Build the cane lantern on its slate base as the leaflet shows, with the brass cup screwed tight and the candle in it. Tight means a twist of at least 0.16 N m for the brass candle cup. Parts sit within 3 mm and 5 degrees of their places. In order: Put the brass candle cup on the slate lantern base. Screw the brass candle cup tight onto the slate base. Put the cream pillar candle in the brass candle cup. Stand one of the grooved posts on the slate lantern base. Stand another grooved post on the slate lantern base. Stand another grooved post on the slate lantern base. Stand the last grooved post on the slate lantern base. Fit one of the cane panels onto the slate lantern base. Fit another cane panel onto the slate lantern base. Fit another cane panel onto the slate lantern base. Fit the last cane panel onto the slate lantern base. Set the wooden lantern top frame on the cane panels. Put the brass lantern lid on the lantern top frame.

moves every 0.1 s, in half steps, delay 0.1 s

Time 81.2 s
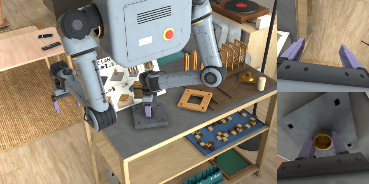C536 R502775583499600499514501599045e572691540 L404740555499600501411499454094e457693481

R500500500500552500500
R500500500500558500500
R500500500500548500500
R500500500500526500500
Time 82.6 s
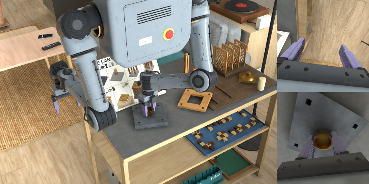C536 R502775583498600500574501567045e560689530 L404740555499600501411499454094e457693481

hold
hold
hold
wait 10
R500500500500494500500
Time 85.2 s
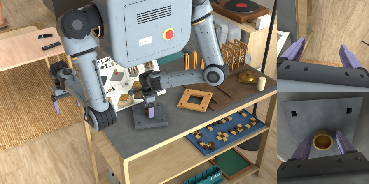C536 R502775583499600499470501595068e576691544 L404740555499600501411499454094e457693481

R499500498498440501500
R500500500498440501500
R500500500500442500500
R500500500500442500500
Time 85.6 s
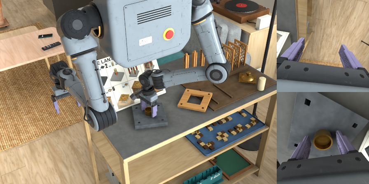C536 R502775583500600499430501572068e579691548 L404740555499600501411499454094e457693481

R500500500500440500500
R500500500500440500500
R500500500498442501500
R500500500498442501500
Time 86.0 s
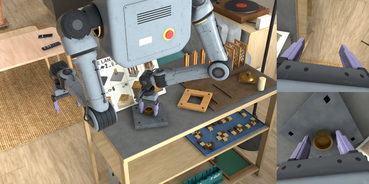C536 R503775583501600499405501533068e582691553 L404740555499600501411499454094e457693481

R500500500500440500500
R500500500500440500500
R501500502500442500500
R500500500500442500500
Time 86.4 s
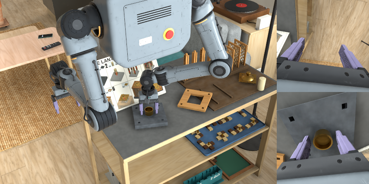C536 R503774584501600499402501481068e584690559 L404740555499600501411499454094e457693481

R500500500500440500500
R500500500500440500500
R499502498500446500500
R499500498500470500500
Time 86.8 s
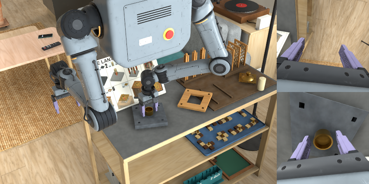C536 R503774584501600500417501444068e585690564 L404740555499600501411499454094e457693481

hold
R500500500
hold
R498500501500500500500
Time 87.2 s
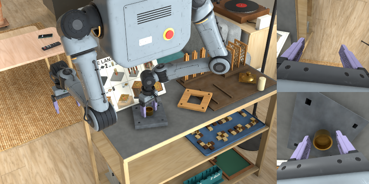C536 R503775584501600500426501433068e585690566 L404740555499600501411499454094e457693481

hold
hold
R500500500500500500496
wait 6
R500500500500500500506
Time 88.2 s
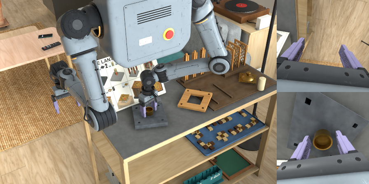C536 R503775584501600500426501433064e584691566 L404740555499600501411499454094e457693481

R500500500500500500506
R500500500500500500506
R500500500500500500506
R500500500500500500506
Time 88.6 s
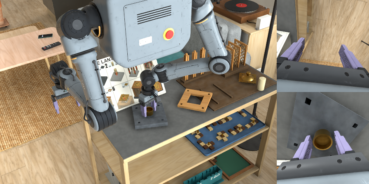C536 R503775584501600500426501433056e584691566 L404740555499600501411499454094e457693481

R500500500500500500506
R500500500500500500506
R500500500500500500506
R500500500500500500506
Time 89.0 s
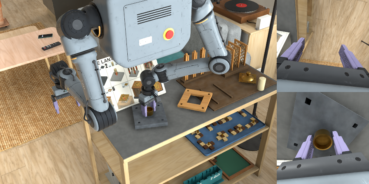C536 R503775584501600500426501433048e584691566 L404740555499600501411499454094e457693481

R500500500500500500506
R500500500500500500506
R500500500500500500506
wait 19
R500500500500508500500
